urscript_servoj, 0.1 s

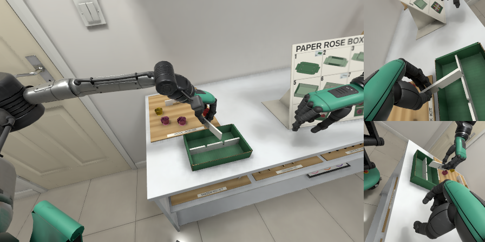R joints 99 43 -80 66 129 -89 -84, 573 -176 876, -5 13 -99, -31 94 14, 25, tips 14 19 125, 15 75 125, 7 43 74, -10 40 66, -22 40 59. L joints 114 60 -100 119 75 -50 28, 535 119 871, 5 -3 -100, -80 60 -6, 1, tips 15 -38 124, 23 -54 125, 7 -54 125, -10 -42 57, -22 -41 52. Torso joints 149. Base. Head 23 29. Camera 194 36 1192, 65 34 -68, 38 -92 -10
servoj([1.7272, 0.7434, -1.4018, 1.1586, 2.2460, -1.5554, -1.4586]) # right
rq_move(188) # right
set_thumb([0.014, 0.019, 0.125]) # right
set_index([0.015, 0.075, 0.125]) # right
set_middle([0.007, 0.043, 0.074]) # right
set_ring([-0.010, 0.040, 0.066]) # right
set_little([-0.022, 0.040, 0.059]) # right
servoj([1.9977, 1.0531, -1.7463, 2.0732, 1.3108, -0.8640, 0.4894]) # left
rq_move(252) # left
set_thumb([0.015, -0.038, 0.124]) # left
set_index([0.023, -0.054, 0.125]) # left
set_middle([0.007, -0.054, 0.125]) # left
set_ring([-0.010, -0.042, 0.057]) # left
set_little([-0.022, -0.041, 0.052]) # left
set_torso([0.149])
set_base([0.000, 0.000, 0.0000])
set_head([0.4030, 0.5102])

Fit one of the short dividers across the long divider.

set_thumb([0.015, 0.019, 0.125]) # right
set_middle([0.006, 0.043, 0.074]) # right
set_ring([-0.010, 0.041, 0.066]) # right
servoj([1.9700, 0.9991, -1.7283, 2.0397, 1.4055, -0.8224, 0.3231]) # left
rq_move(255) # left
set_thumb([0.016, -0.045, 0.122]) # left
set_index([0.023, -0.051, 0.124]) # left
set_middle([0.006, -0.051, 0.123]) # left
set_ring([-0.010, -0.043, 0.057]) # left
set_little([-0.022, -0.042, 0.051]) # left
set_base([0.000, 0.000, -0.0002])
